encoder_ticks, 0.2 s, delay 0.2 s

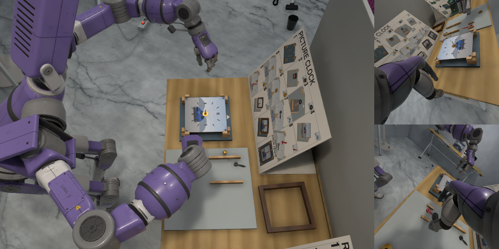R joints 141 65 -109 102 127 -61 -57, 492 -213 72, 1 0 -100, 13 99 0, 22, tips 17 21 106, 17 72 108, 6 43 74, -10 41 66. L joints 113 43 -68 81 96 -69 -27, 616 151 77, 0 -1 -100, -49 87 -1, 16, tips 15 -25 125, 15 -68 125, 6 -43 74, -10 -41 66. Torso joints 304. Base. Camera 441 -651 1043, 6 50 -86, 98 -18 -4
3658,2783,806,3205,3488,1352,1405,22,17,21,106,17,72,108,6,43,74,-10,41,66,3333,2541,1278,2968,3138,1261,1741,16,15,-25,125,15,-68,125,6,-43,74,-10,-41,66,304,0,0,2048

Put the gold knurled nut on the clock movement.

3658,2898,791,3174,3526,1185,1155,21,17,21,106,17,72,108,6,43,74,-10,41,66,3333,2542,1278,2968,3138,1261,1741,15,15,-26,125,14,-68,125,6,-44,75,-10,-41,66,304,0,0,2048
